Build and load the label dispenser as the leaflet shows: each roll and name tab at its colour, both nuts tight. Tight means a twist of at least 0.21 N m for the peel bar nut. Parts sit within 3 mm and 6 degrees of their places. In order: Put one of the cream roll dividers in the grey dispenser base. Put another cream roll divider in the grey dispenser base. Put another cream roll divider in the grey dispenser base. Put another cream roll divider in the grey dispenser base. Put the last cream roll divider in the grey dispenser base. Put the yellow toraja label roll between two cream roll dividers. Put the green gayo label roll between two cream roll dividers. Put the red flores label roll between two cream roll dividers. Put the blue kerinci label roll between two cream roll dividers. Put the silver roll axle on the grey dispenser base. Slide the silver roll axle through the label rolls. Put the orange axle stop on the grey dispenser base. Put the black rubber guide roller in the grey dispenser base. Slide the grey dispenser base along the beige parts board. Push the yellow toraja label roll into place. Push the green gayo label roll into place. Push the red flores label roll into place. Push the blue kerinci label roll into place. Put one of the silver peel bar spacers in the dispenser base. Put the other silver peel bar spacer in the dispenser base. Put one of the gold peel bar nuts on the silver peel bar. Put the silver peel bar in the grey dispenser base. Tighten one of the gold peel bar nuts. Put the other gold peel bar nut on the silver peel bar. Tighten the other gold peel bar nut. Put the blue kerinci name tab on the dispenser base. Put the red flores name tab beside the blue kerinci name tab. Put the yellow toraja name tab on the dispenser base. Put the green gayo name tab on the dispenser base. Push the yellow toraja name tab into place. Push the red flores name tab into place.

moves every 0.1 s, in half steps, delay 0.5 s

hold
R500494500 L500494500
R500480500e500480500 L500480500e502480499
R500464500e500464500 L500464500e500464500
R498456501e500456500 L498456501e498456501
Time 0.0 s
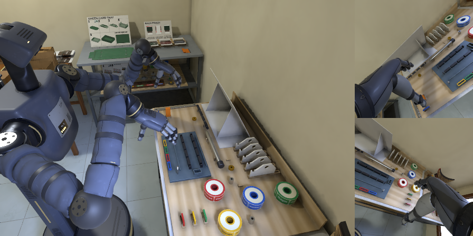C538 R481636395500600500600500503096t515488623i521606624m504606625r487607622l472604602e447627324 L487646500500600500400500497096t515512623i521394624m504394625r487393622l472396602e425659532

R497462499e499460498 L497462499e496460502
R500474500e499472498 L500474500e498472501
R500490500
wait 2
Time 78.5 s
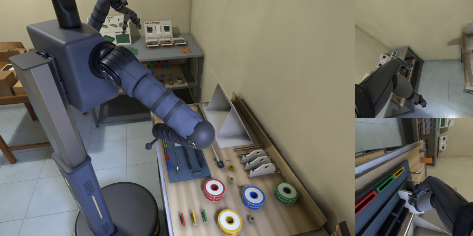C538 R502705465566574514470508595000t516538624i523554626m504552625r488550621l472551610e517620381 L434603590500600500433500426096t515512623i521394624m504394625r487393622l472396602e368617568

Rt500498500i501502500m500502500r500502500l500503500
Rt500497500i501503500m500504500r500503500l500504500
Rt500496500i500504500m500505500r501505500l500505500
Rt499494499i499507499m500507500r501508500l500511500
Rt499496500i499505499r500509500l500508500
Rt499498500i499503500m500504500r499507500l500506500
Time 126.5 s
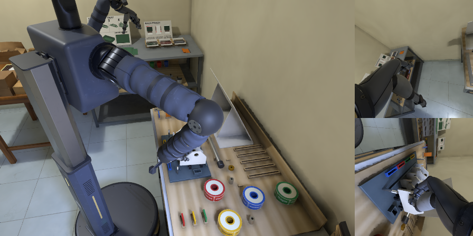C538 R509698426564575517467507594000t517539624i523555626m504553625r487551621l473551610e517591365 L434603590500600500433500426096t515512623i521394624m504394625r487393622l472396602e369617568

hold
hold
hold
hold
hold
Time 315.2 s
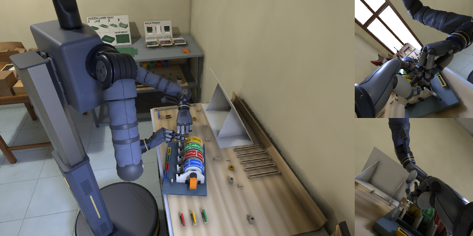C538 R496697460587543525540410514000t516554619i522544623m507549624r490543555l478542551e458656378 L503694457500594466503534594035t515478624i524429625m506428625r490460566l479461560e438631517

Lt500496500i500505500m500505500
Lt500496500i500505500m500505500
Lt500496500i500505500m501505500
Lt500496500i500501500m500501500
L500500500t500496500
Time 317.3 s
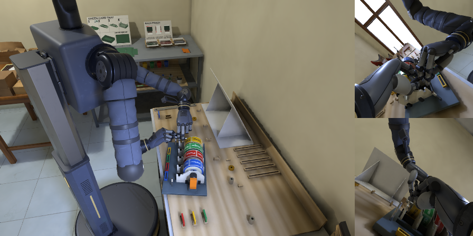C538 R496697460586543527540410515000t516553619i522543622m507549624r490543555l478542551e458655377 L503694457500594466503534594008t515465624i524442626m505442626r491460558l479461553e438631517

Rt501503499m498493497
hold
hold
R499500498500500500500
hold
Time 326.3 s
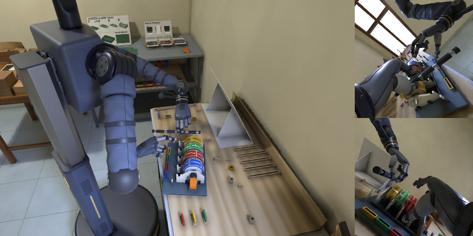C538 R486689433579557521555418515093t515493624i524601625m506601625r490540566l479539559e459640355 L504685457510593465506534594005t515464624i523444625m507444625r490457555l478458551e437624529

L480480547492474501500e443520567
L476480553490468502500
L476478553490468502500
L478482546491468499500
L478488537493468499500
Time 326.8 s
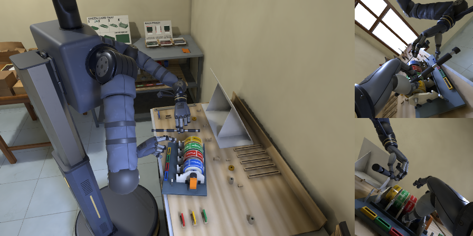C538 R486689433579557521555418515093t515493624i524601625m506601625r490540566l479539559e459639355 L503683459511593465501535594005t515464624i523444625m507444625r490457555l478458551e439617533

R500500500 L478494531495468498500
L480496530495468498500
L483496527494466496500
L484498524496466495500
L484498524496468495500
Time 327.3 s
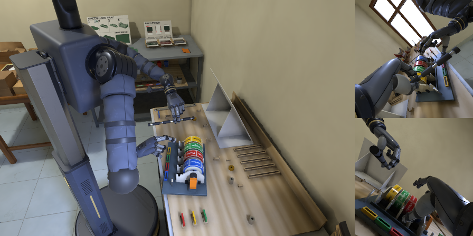C538 R486689433579557521555418515093t515493624i524601625m506601625r490540566l479539559e459639355 L497678472521590462474542587005t515464624i523444625m507444625r490457555l478458551e423619551

L483496527496468495500
L484498528496468495500
L484498528494468496500e483482518
L483500527494466496500
L483500527496466495500e478498509
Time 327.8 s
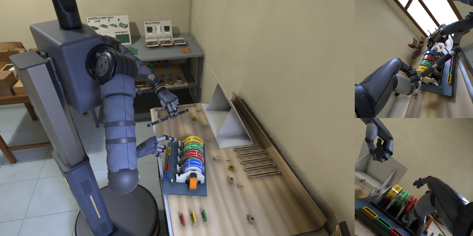C538 R486689433579557521555418515093t515493624i524601625m506601625r490540566l479539559e459640355 L493677480535588467451547573005t515464624i523445625m507444625r490457555l478458551e411617561

L483498527497468497500e470512506
L482498525497468497500
L482498525496466495500
L485498521496466495500
L486498519498468494500
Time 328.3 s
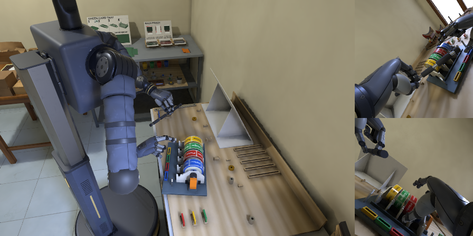C538 R486689433579557521555418515093t515493624i524601625m506601625r490540566l479539559e459640355 L489677487548584476433553553005t515464624i523445625m507444625r490457555l478458551e406612566

L486498514500468494500
L487502512501468493500
L486502508501468493500
L486502508501466491500t502483494i499508497
L488502507501466491500
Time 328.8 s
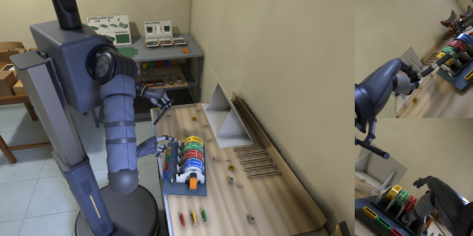C538 R486689433579557521555418515093t515493624i524601625m506601625r490540566l479539559e459640355 L485676494556582489423557528005t515464624i523445625m507444625r490457555l478458551e398616567

L488500507503468492500
L489500509503468492500
L489502509501466493500
L489500509501466493500
L489500509501468493500
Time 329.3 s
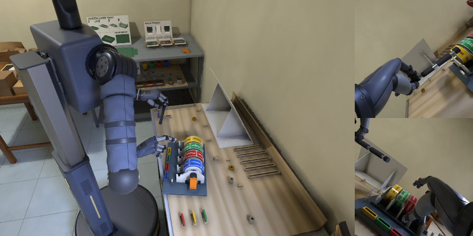C538 R486689433579557521555418515093t515493624i524601625m506601625r490540566l479539559e459640355 L481677498562578508422562505005t515464624i523445625m507444625r490457555l478458551e394626563

L489502509501468493500e506534461
L488502507501466493500
L490500506501466493500
L490500506501468493500
L490500506501468493500
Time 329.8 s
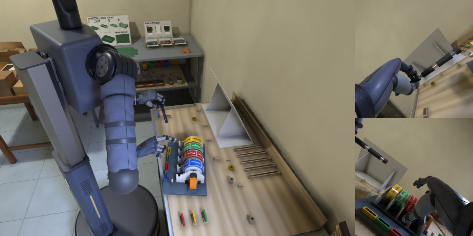C538 R486689433579557521555418515093t515493624i524601625m506601625r490540566l479539559e459640355 L478676501562573528428567483005t515464624i523445625m507444625r490457555l478458551e392638554

L493500505501474493500e493530457
L497500503502482495500
L497500503501490497500e492514480
hold
hold
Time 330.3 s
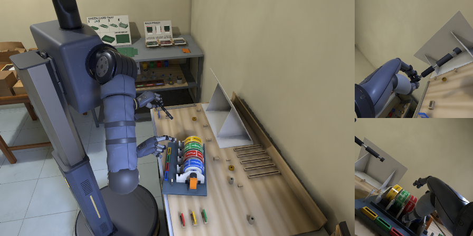C538 R486689433579557521555418515093t515493624i524601625m506601625r490540566l479539559e459640355 L475677504555569547441572463005t515464624i523445625m507444625r490457555l478458551e393647543

hold
B500500498
B500500491
B500500479
B500500466
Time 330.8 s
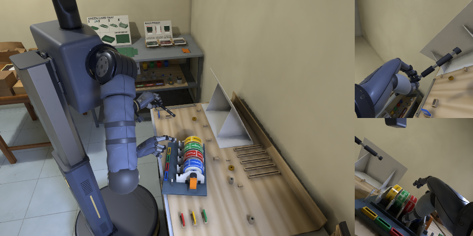C538 R486689433579557521555418515093t515493624i524601625m506601625r490540566l479539559e459640355 L474677505551567554448574457005t515464624i523445625m507444625r490457555l478458551e392652536

R499500498 L501498497 B500500454
B500500444
R499500498 B500500436
B500500430
L499500498 B500500425
B500500422
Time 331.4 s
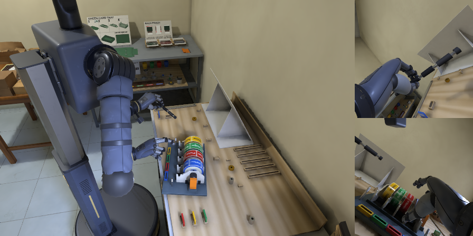C538 R485689428580557517556418512093t515493624i524601625m506601625r490540566l479539559e454640352 L477677501554567551446574460005t515464624i523445625m507444625r490457555l478458551e397652536

R499500498 B500500422
B500500424
B500500428
B500500433
B500500441
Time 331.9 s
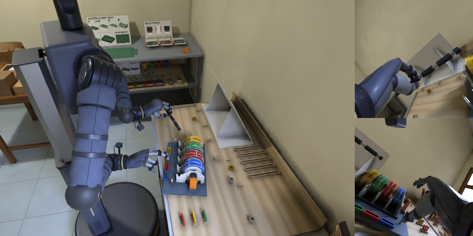C538 R479689408582557497557418498093t515493624i524601625m506601625r490540566l479539559e430640342 L489677481565567536438574475005t515464624i523445625m507444625r490457555l478458551e419652534

R501500502 B500500450
B500500461
L501500502 B500500473
B500500486
R501500502 L502498504
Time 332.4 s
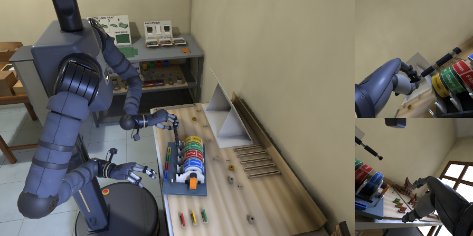C538 R467689388578557475554418483093t515493624i524601625m506601625r490540566l479539559e402639337 L496677455572567517433574493005t515464624i523445625m507444625r490457555l478458551e444652525

hold
hold
hold
hold
L501508497500500496500
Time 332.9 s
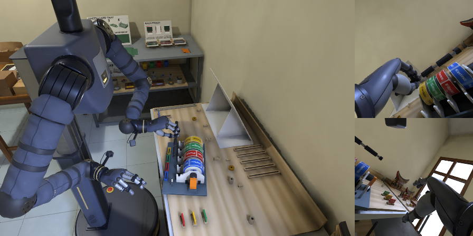C538 R459689380574557465552418476093t515493624i524601625m506601625r490540566l479539559e388640338 L497677442574567508433574501005t515464624i523445625m507444625r490457555l478458551e454652519

L503520497499500492500e481510497
L504532494499502487500e469518493
L503542492500502485500
L506548489501502480500
L508550488501502480500e480514472
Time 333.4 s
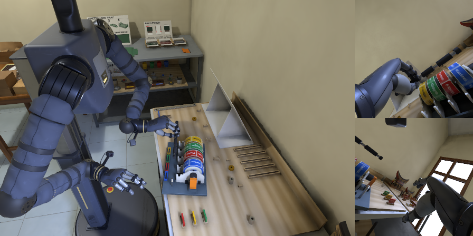C538 R459689380574557465552418476093t515493624i524601625m506601625r490540566l479539559e388640338 L497677443574567508433574501005t515464624i523445625m507444625r490457555l478458551e454652519

L507548491500502485500e470516475
L504542494499502487500
L503534497499502492500
L504528498
L504526500499500498500
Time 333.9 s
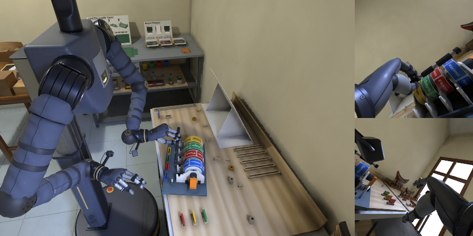C538 R459689380574557465552418476093t515493624i524601625m506601625r490540566l479539559e388640338 L499686440583555507444583502005t515464624i523445625m507444625r490457555l478458551e449655516

L504524498
L502518499499500498500
L502510499
L500504500
L500502500
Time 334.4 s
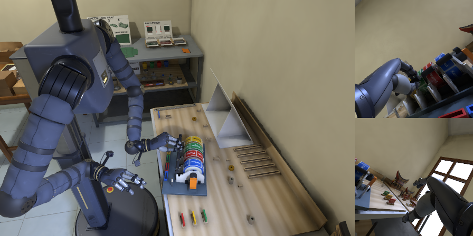C538 R459689380574557465552418476093t515493624i524601625m506601625r490540566l479539559e388640338 L501696439587548506451587503005t515464624i523445625m507444625r490457555l478458551e444658509

hold
hold
Lt503483494i499507498m499509496
hold
hold
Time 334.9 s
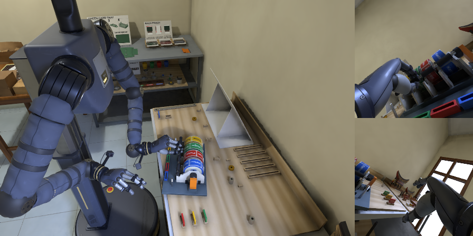C538 R459689380574557465552418476093t515493624i524601625m506601625r490540566l479539559e388640338 L502700439588547506453588502005t515464624i523445625m507444625r490457555l478458551e443659507

L501500502
L503504501500498500500
L504508500
L502508499500498500500
L502508499502498499500
L501508502
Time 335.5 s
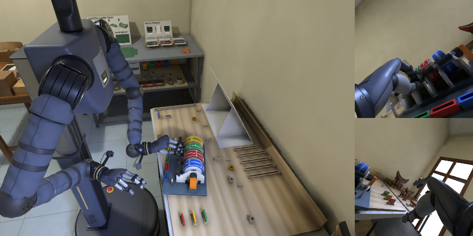C538 R459689380574557465552418476093t515493624i524601625m506601625r490540566l479539559e388640338 L502700439588547506453588502005t516464624i524445626m506444625r490457555l478458551e443659507

L501508502
L500510500
L499510498
L502508499
L502506499
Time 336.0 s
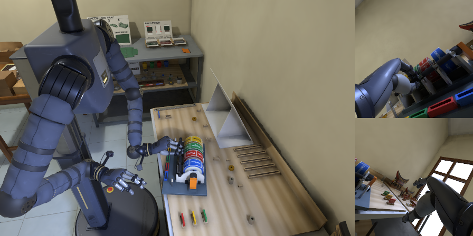C538 R459689380574557465552418476093t515493624i524601625m506601625r490540566l479539559e388640338 L502702439588547507453588502005t516464624i524445626m506444625r490457555l478458551e443659505

L502506499
L501506502
L501506502
hold
L500502500
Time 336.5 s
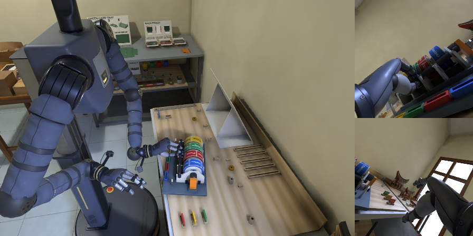C538 R459689380574557465552418476093t515493624i524601625m506601625r490540566l479539559e388640338 L503704439588547508453588502005t516464624i524445626m506444625r490457555l478458551e442659503

hold
L499502498
hold
L500502500
L501502502
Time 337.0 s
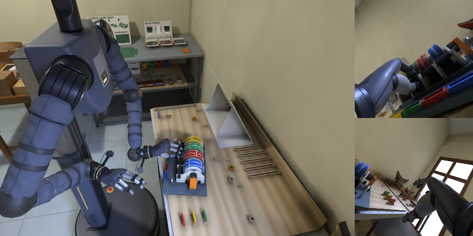C538 R459689380574557465552418476093t515493624i524601625m506601625r490540566l479539559e388640338 L503706439588547507453588502005t516464624i524445626m506444625r490457555l478458551e441660502

hold
hold
hold
hold
hold
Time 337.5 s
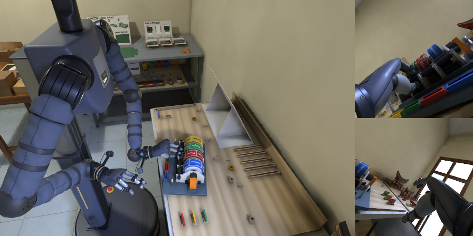C538 R459689380574557465552418476093t515493624i524601625m506601625r490540566l479539559e388640338 L503706439588547507453588502005t516464624i524445626m506444626r490457555l478458551e441660502

Lt501492497i499504498m499504498
Lt500501500i500501500m500501500
Lt500502500i500499500m500499500
Lt500503500i500497500m500498500
Lt500503500i500496500m500496500
Lt500506500i500491499m500492499r500501503l500501502
Lt500504501i500493500m500494500r500502506l500501504
